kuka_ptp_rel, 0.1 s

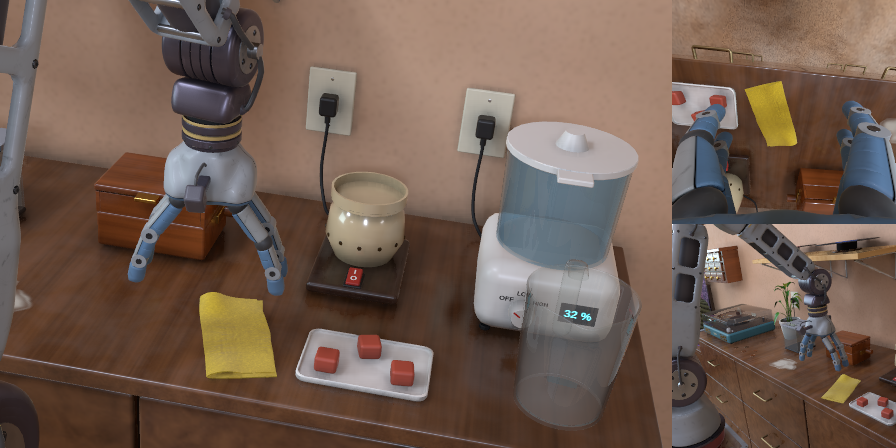R joints 11 12 122 0 45 -108, 717 -80 124, 1 0 -100, -12 99 0, 126, tips 19 -74 147, 18 74 147, -18 74 147, -18 -74 147. Torso joints 365. Camera -133 -326 650, 88 12 -46, 17 -98 8

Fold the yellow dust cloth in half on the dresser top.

END
